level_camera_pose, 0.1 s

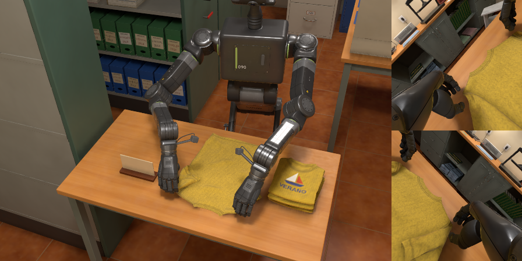R -137 1216 1139, 7 100 7, -10 8 -99, 27, tips 15 25 124, 21 68 125, 4 68 125, -12 68 121, -28 71 109. L 116 1216 1024, 1 99 11, 66 -9 75, 28, tips 15 -25 124, 21 -68 125, 4 -68 125, -13 -68 121, -28 -70 109. Base. Camera 1260, -3 64 77, 100 5 0
R466804535507600507490508401027t500500500i500500500m500500500r500500500l500500500 L529804506501599511566491575028t500500500i500500500m500500500r500500500l500500500 B500500500

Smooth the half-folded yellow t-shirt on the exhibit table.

R466799536507600507490508401028r500500501 L530799507501599511566491575027
